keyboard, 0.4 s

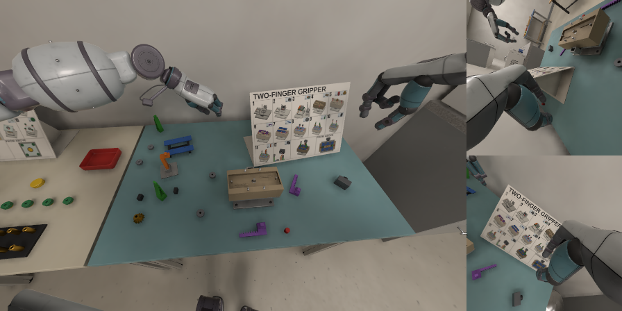R 381 259 347, 0 100 0, -26 0 97, 16, tips 21 33 154, 23 84 155, 9 54 93. L -83 366 521, 25 85 46, -93 8 35, 16, tips 21 -32 153, 23 -83 155, 8 -54 93. Base. Head 11 51. Camera 560, 0 77 63, 100 0 0

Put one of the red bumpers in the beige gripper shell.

R> x1 L> d29 f23 w45
